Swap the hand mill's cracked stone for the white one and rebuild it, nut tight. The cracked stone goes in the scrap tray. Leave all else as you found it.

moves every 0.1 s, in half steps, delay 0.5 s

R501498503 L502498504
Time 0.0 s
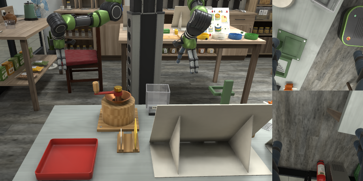C525 R398599551500600500534500406126t500425646i512574647m488574647e462536598 L560588518500600500465500594126t500575645i512426647m488426647e576505583

hold
L506498501496502502500
L513498494493504503500
L523500488489508507500
L533500480485512510500
L542498477479516511500
L554496472476520513500
L564494471470524515500
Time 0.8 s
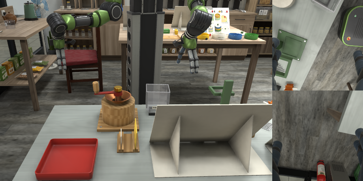C525 R397600551500600500534500406126t500425646i512574647m488574647e462536598 L560588518500600499466501594126t500575645i512426647m488426647e576505583

L576490471467528515500
L586488475464532513500
L594482480461538511500
L603476488458542507500
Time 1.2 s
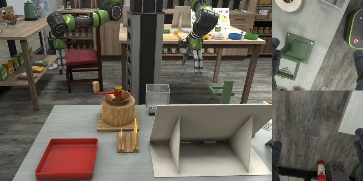C525 R398599551500600500534500406126t500425646i512574647m488574647e462536598 L565588513494599490473508596126t500575645i512426647m488426647e579508585

L610470499457546505500
L616466514458548500500
L621462531459552494500
L624460550461554488500
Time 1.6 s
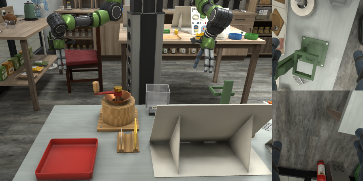C525 R398599552500600500534500406126t500425646i512574647m488574647e462536598 L578587508482595473488525596126t500575645i512426647m488426647e586513590

L626458567464556483500
L624456585469558479500
L622456600474560473500
L617456615479560469500
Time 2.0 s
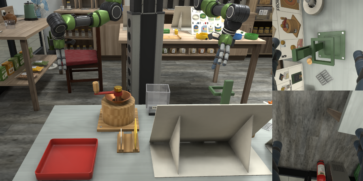C525 R398599552500600500534500406126t500425646i512574647m488574647e462536598 L596582507470585458512548587126t500575645i512426647m488426647e594520599

L613458630484558465500
L606460641491554462500
L598460651499552460500
L589460657504550458500
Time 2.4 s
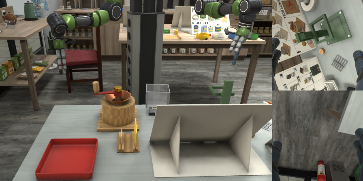C525 R398599552500600500534500406126t500425646i512574647m488574647e462536598 L618575518462579452543561566126t500575645i512426647m488426647e600528612

L581458659510546460500
L574458660515542460500
L564458656520538463500
L553460652523534465500
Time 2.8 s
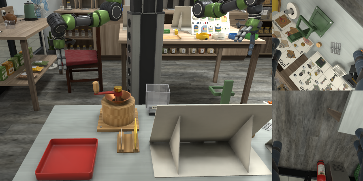C525 R398599552500600500534500406126t500425646i512574647m488574647e462536598 L637568540464583457574554541126t500575645i512426647m488426647e601534626

L545460642524530468500
L535460631524524472500
L527462617524520475500
L519466603522518479500
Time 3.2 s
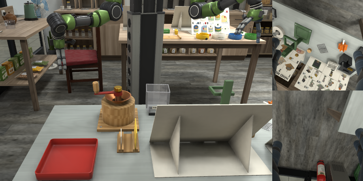C525 R398599552500600500534500406126t500425646i512574647m488574647e462536598 L651561567475592470592532521126t500575645i512426647m488426647e598537639

L515470587519514484500
L511474570517510487500
L508480552512508491500
L504488533509504494500
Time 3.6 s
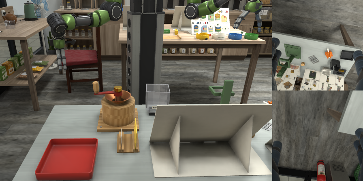C525 R398599552500600500534500406126t500425646i512574647m488574647e462536598 L659554591489598486599512507126t500575645i512426647m488426647e593539648

L503494518
hold
hold
hold
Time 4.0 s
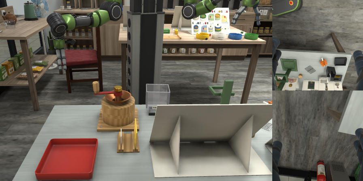C525 R398599552500600500534500406126t500425646i512574647m488574647e462536598 L661549605498600497600502500126t500575645i512426647m488426647e589540652

hold
hold
hold
L500500504
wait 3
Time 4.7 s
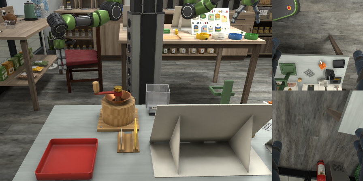C525 R398599552500600500534500406126t500425646i512574647m488574647e462536598 L662548608500600500600500499126t500575645i512426647m488426647e588540653

hold
B504495496
B512486488
B520476480
B527468474
B532460468
L494498491 B536454463
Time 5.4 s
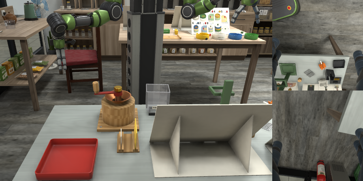C525 R397599552500600500534500406126t500425646i512574647m488574647e462536598 L662548608500600500600500499126t500575645i512426647m488426647e588540653

B538451460
B539451460
R501498505 B538452461
B535456463
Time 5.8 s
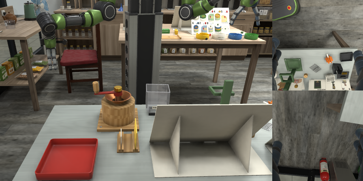C525 R384599548500600500528500404126t500425646i512574647m488574647e453536591 L651548588500600500600500492126t500575645i512426647m488426647e582540639

B531461467
B526468474
B519477481
B511487489
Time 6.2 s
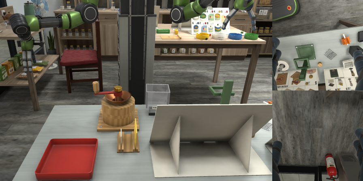C525 R357600542500600500516500401126t500425646i512574647m488574647e432536578 L627548549500600500598500480126t500575645i512426647m488426647e565540611

hold
hold
hold
hold
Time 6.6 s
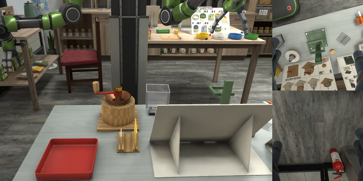C525 R336600541500600500507500400126t500425646i512574647m488574647e413536569 L605548523500600501596500472126t500575645i512426647m488426647e548540588

hold
hold
hold
hold
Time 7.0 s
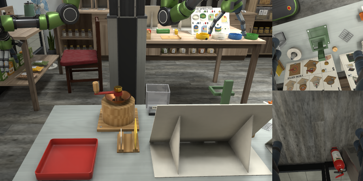C525 R334599542500600500506500400126t500425646i512574647m488574647e409536568 L604548521500600500596500470126t500575645i512426647m488426647e545540584

hold
hold
hold
hold
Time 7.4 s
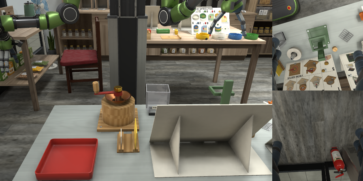C525 R334600541500600500506500400126t500425646i512574647m488574647e409536567 L603548520500600500595500470126t500575645i512426647m488426647e545540584

hold
hold
hold
hold
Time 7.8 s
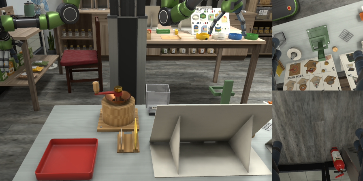C525 R334599541500600500506500400126t500425646i512574647m488574647e409536567 L603548520500600500596500470126t500575645i512426647m488426647e545540584

hold
hold
hold
hold
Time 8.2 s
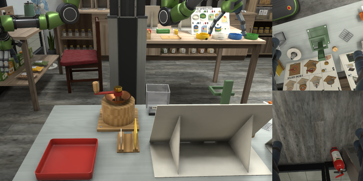C525 R334599541500600500506500400126t500425646i512574647m488574647e409536567 L603548520500600500596500470126t500575645i512426647m488426647e545540584

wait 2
R503496499500494500500
R508492495500486500500t500501500i500499500m500499500
R516488486500474500500
R524484480500466500500
R529482475499460502500
R533480473499458502500
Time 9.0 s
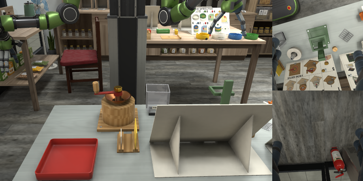C525 R334599541500600500506500400126t500425646i512574647m488574647e409536567 L603548520500600500596500470126t500575645i512426647m488426647e545540584

R534480474500458500500t500504502i500497501m500497501
R537480473500458500500t500502500i500498500m500498500
R540478473498458499500t500506502i500495502m500495502
R543478472498458499500t500501499i500499499m500499499
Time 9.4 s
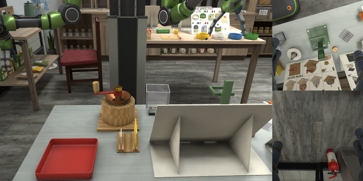C525 R336598539500600500518500402126t500426646i512573647m488573647e411537568 L603548520500600500596500470126t500575645i512426647m488426647e545540584

R545476471500460500500t500505501i500496501m500496501
R547476472500460500500t500499499i500500499m500500499
R547476472500458500500t500505501i500496501m500496501
R547476472498458499500t500499499i500500499m500500499
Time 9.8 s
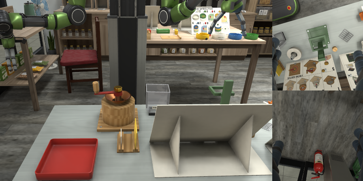C525 R341595534500600500542500409125t500428647i512571647m488571647e418538570 L603548520500600500596500470126t500575645i512426647m488426647e545540584

R549474473498458499500t500505501i500497501m500497501
R552472473500458500500t500499499i500501499m500501499
R555472470500458500500t500504501i500497501m500497501
R558470470500458500500t500499499i500500499m500500499
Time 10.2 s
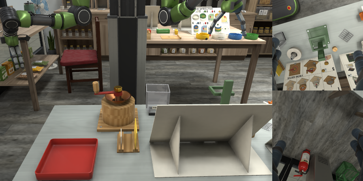C525 R349591529500600500563500422118t500432647i512568648m488568648e424539573 L603548520500600500596500470126t500575645i512426647m488426647e545540584

R561470469498460499500t500506501i500496501m500496501
R565468469498460499500t500499499i500500499m500500499
R569468467498458499500t500504500i500497500m500497500
R574466467498458499500t500512501i500490501m500490501
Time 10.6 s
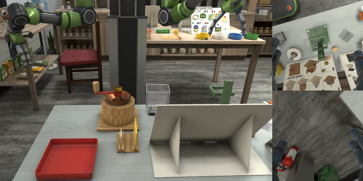C525 R357587524500600500580500440114t500435647i512566648m488566648e429540577 L603548520500600500596500470126t500575645i512426647m488426647e545540584

R576464467500458500500t500500499i500500499m500500499
R581462467500458500500t500509501i500493501m500493501
R582462468498458499500t500495499i500504499m500504499
R585462472499458497500t500498499i500500499m500500499
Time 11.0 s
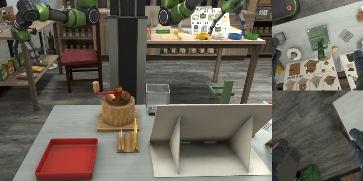C525 R367582518500600500592500461109t500437647i512564648m488564648e432540581 L603548520500600500596500470126t500575645i512426647m488426647e545540584

R588462471499458497500t500500499i500499499m500499499
R592460472501460498500t500499499i500500499m500500499
R595458471498460499500t500504500i500497500m500497500
R597458472498458499500t500514500i500489501m500489501
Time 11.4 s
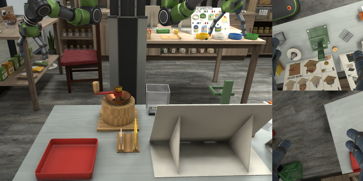C525 R380576512499600500599501485101t500442647i512559648m488559648e434540585 L603548520500600500596500470126t500575645i512426647m488426647e545540584

R598460473499458497500t500502500i500497500m500497500
R597460475501458498500t500511500i500490500m500490500
R597462475501458498500t500495499i500502499m500502499
R597462475499458497500t500498499
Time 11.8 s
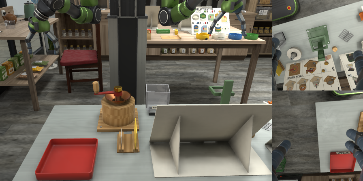C525 R395569507499600500600500510099t500442646i512558647m488558647e434540588 L603548520500600500596500470126t500575645i512426647m488426647e545540584

R597464475499458497500i500502499m500502499
R598466477499458497500t500500499
R600468479501460498500t500507500i500494500m500494500
R603470481501460498500t500503500i500496500m500496500
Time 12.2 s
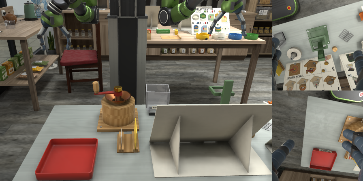C525 R412562502499600500594501534086t500449646i512552647m488552647e433540588 L603548520500600500596500470126t500575645i512426647m488426647e545540584

R604470483500460500500t500507500i500494500m500494500
R605472489499460497500t500514499i500488500m500488500
R604472491499460497500t500504500i500497500m500497500
R604474491499462497500t500510499i500491500m500491500
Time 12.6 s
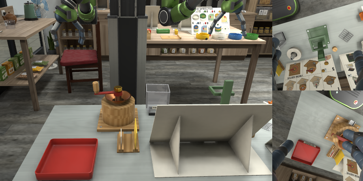C525 R429556497500600500583500556088t500447645i512552646m488552646e432540583 L603548520500600500596500470126t500575645i512426647m488426647e545540584

R605474489501462498500t500495500i500502500m500502500
R605476489500464500500t500498500i500499500m500499500
R598478489501466498500i500502500m500502500
R585482491499472497500i500499500m500499500
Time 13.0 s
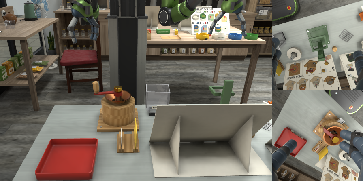C525 R446551494499600500567500574073t500456645i512545646m488545646e434540577 L603548520500600500596500470126t500575645i512426647m488426647e545540584

R564486494499478497500
R544492496498484499500
R523496500
hold
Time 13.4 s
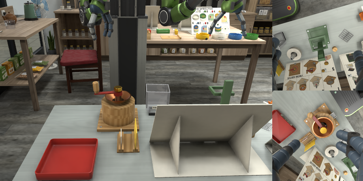C525 R464547492499600500549500587066t500458645i512541646m488541646e438539570 L603548520500600500596500470126t500575645i512426647m488426647e545540584

hold
R499498502
hold
hold
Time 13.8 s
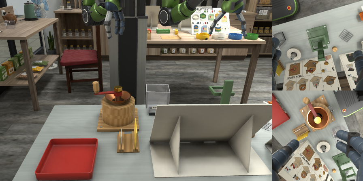C525 R477545490500600500536500593066t500458645i512541646m488541646e443538565 L604548520500600500596500470126t500575645i512426647m488426647e545540584

hold
hold
R498498503
R495498504
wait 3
R499500502
R499506502e501506498 L498506503e500506500
